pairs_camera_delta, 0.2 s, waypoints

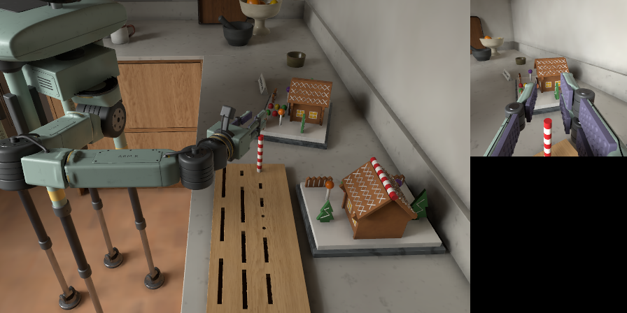R 46 -93 927, 50 -46 73, 87 29 -41, 28. Base. Camera 682, 0 -81 -59

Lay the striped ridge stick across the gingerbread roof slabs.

position x=+5 y=+19 z=+23 | base forward=+0 left=+0 turn_left=+0.0
